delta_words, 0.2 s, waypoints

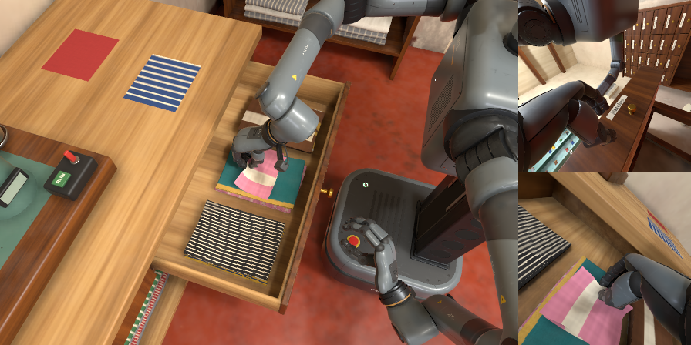R -26 790 471, 2 100 -1, -95 2 32, 0, tips 17 42 122, 24 57 125, 6 55 125, -13 51 121. L 204 789 286, -73 26 63, -19 81 -55, 39, tips 17 -19 124, 26 -75 125, 6 -75 125, -15 -75 121. Camera 1491, 0 87 49, 100 0 0

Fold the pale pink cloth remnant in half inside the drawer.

R left 7 down 4 away 2 tipaway 0t501504499i500496498m500498499r500499500 L right 0 open 1t499501500i500500500m500500500r500500500
